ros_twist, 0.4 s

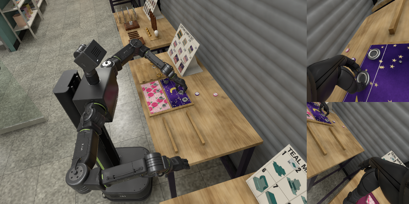R 470 -421 198, 0 0 -100, 82 57 0, 81, tips 13 -10 103, 18 89 104, 3 89 105, -11 90 102, -24 88 86. L 528 296 24, 2 0 -100, -97 24 -2, 28, tips 12 -19 104, 20 -60 106, 5 -59 105, -8 -34 55, -18 -33 50. Base. Camera 499 -860 1065, -12 71 -70, 99 4 -13

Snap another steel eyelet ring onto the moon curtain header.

right_twist: {linear: {x: -0.001, y: 0.000, z: 0.000}, angular: {x: 0.00, y: 0.00, z: 0.00}}
right_gripper: {position: 0.081}
right_thumb: {thumb_x: 0.000, thumb_y: 0.000, thumb_z: 0.000}
right_index: {index_x: 0.000, index_y: 0.000, index_z: 0.000}
right_middle: {middle_x: 0.000, middle_y: 0.000, middle_z: 0.000}
right_ring: {ring_x: 0.000, ring_y: 0.000, ring_z: 0.000}
right_little: {little_x: 0.000, little_y: 0.000, little_z: 0.000}
left_twist: {linear: {x: 0.000, y: -0.001, z: -0.017}, angular: {x: 0.00, y: 0.00, z: 0.00}}
left_gripper: {position: 0.028}
left_thumb: {thumb_x: 0.000, thumb_y: 0.000, thumb_z: 0.000}
left_index: {index_x: 0.000, index_y: 0.000, index_z: 0.000}
left_middle: {middle_x: 0.000, middle_y: 0.000, middle_z: 0.000}
left_ring: {ring_x: 0.000, ring_y: 0.000, ring_z: 0.000}
left_little: {little_x: 0.000, little_y: 0.000, little_z: 0.000}
cmd_vel: {linear: {x: 0.000, y: 0.000}, angular: {z: 0.000}}
